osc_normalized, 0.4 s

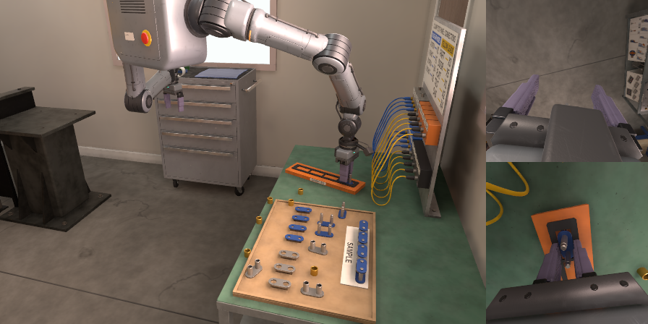R 437 -481 882, 2 -1 -100, -100 -4 -2, 24. L 360 451 1007, 0 0 -100, 0 -100 0, 94. Base. Camera -777 -1092 1539, 66 63 -41, 68 -73 -2

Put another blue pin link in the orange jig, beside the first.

[-0.031, -0.017, 0.205, -0.002, 0.001, -0.057, 0.48, 0.000, 0.000, 0.000, 0.000, 0.000, 0.000, -1.00, 0.000, 0.000, 0.000]
